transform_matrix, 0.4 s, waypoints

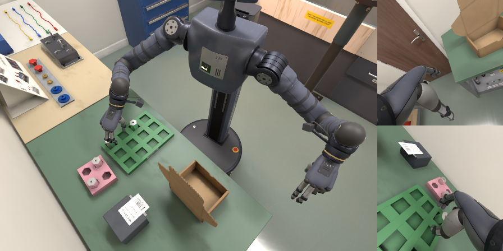R 550 -199 100, 1 0 -100, 99 12 1, 51, tips 15 14 124, 23 79 126, 7 79 125, -10 40 64, -21 39 59. L 364 511 189, 0 0 -100, -100 0 0, 96, tips 15 12 123, 24 -105 124, 6 -106 125, -10 -40 66, -21 -39 60. Base. Camera 789 327 896, -47 -31 -82, -57 82 1
right matrix: -0.116 0.993 0.013 0.550 0.993 0.116 -0.003 -0.199 -0.004 0.013 -1.000 0.100; gripper: 0.051; thumb: 0.015 0.014 0.124; index: 0.023 0.079 0.126; middle: 0.007 0.079 0.125; ring: -0.010 0.040 0.064; little: -0.021 0.039 0.059
left matrix: -0.001 -1.000 -0.001 0.364 -1.000 0.001 -0.002 0.511 0.002 0.001 -1.000 0.189; gripper: 0.096; thumb: 0.015 0.012 0.123; index: 0.024 -0.105 0.124; middle: 0.006 -0.106 0.125; ring: -0.010 -0.040 0.066; little: -0.021 -0.039 0.060
base: 0.000 0.000 0.000

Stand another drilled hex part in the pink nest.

right matrix: -0.282 0.959 -0.002 0.457 0.959 0.282 -0.001 -0.218 0.000 -0.003 -1.000 0.097; ring: -0.010 0.040 0.065
left matrix: -0.001 -1.000 0.000 0.364 -1.000 0.001 -0.001 0.511 0.001 0.000 -1.000 0.189; index: 0.024 -0.106 0.124; middle: 0.005 -0.106 0.125; ring: -0.010 -0.041 0.066
